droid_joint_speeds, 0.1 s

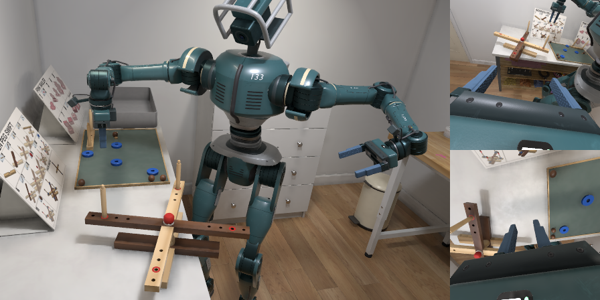R joints 71 65 -62 105 -95 102 85, 438 -335 250, 0 0 -100, -73 -69 0, 34. L joints 89 136 -100 113 -24 77 -96, 209 426 302, 49 -79 -37, -85 -53 0, 110. Torso joints 460. Base. Camera 1284 442 796, -83 -34 -44, -42 90 10

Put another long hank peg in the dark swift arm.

[-0.22, 0.79, 0.10, 0.38, 0.19, -0.25, -0.48, 0.69, 0.00, 0.01, 0.00, 0.01, 0.00, 0.00, 0.00, 0.00, 0.000, 0.000, 0.000, 0.00]
